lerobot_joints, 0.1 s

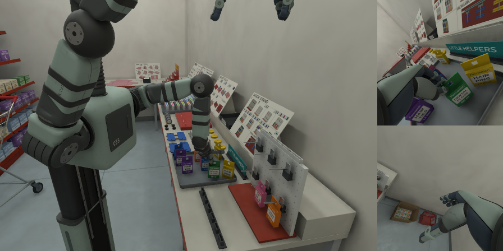R joints 154 -2 0 25 29 -93 -27, 526 -212 1554, 0 0 -100, 100 0 0, 81, tips 13 -10 103, 18 89 104, 3 89 105, -11 90 102. L joints 110 0 4 118 50 5 113, 379 377 920, 19 17 -97, 21 -97 -13, 0, tips 12 -35 104, 19 -45 105, 5 -44 105, -8 -34 50. Torso joints 841. Base. Camera 545 -596 1523, -26 89 -38, 96 28 0
{"right_j1.pos": 154.5, "right_j2.pos": -2.4, "right_j3.pos": -0.4, "right_j4.pos": 24.8, "right_j5.pos": 28.7, "right_j6.pos": -93.0, "right_j7.pos": -26.7, "right_grip.pos": 100, "right_thumb_x.pos": 12.5, "right_thumb_y.pos": -10.3, "right_thumb_z.pos": 103.3, "right_index_x.pos": 17.8, "right_index_y.pos": 89.0, "right_index_z.pos": 104.3, "right_middle_x.pos": 3.3, "right_middle_y.pos": 89.5, "right_middle_z.pos": 105.3, "right_ring_x.pos": -10.6, "right_ring_y.pos": 89.9, "right_ring_z.pos": 102.2, "left_j1.pos": 110.4, "left_j2.pos": 0.0, "left_j3.pos": 3.7, "left_j4.pos": 117.9, "left_j5.pos": 50.0, "left_j6.pos": 5.3, "left_j7.pos": 112.9, "left_grip.pos": 0, "left_thumb_x.pos": 12.4, "left_thumb_y.pos": -34.5, "left_thumb_z.pos": 103.8, "left_index_x.pos": 19.2, "left_index_y.pos": -45.1, "left_index_z.pos": 105.0, "left_middle_x.pos": 4.9, "left_middle_y.pos": -44.1, "left_middle_z.pos": 104.7, "left_ring_x.pos": -8.5, "left_ring_y.pos": -33.8, "left_ring_z.pos": 50.0, "t1.pos": 840.5, "forward.pos": 0.0, "left.pos": 0.0, "turn_left.pos": 0.0}

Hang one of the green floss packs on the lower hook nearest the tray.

{"right_j1.pos": 154.7, "right_j2.pos": -2.4, "right_j3.pos": -0.3, "right_j4.pos": 25.1, "right_j5.pos": 28.9, "right_j6.pos": -92.9, "right_j7.pos": -26.9, "right_grip.pos": 100, "right_thumb_x.pos": 12.5, "right_thumb_y.pos": -10.2, "right_thumb_z.pos": 103.3, "right_index_x.pos": 17.8, "right_index_y.pos": 89.0, "right_index_z.pos": 104.3, "right_middle_x.pos": 3.3, "right_middle_y.pos": 89.5, "right_middle_z.pos": 105.3, "right_ring_x.pos": -10.6, "right_ring_y.pos": 89.9, "right_ring_z.pos": 102.2, "left_j1.pos": 115.3, "left_j2.pos": 0.2, "left_j3.pos": 4.1, "left_j4.pos": 121.3, "left_j5.pos": 50.2, "left_j6.pos": 4.1, "left_j7.pos": 112.0, "left_grip.pos": 0, "left_thumb_x.pos": 13.4, "left_thumb_y.pos": -41.5, "left_thumb_z.pos": 101.8, "left_index_x.pos": 19.2, "left_index_y.pos": -41.0, "left_index_z.pos": 103.0, "left_middle_x.pos": 4.9, "left_middle_y.pos": -40.1, "left_middle_z.pos": 103.7, "left_ring_x.pos": -8.5, "left_ring_y.pos": -34.8, "left_ring_z.pos": 48.6, "t1.pos": 840.6, "forward.pos": 0.1, "left.pos": 0.0, "turn_left.pos": 0.0}
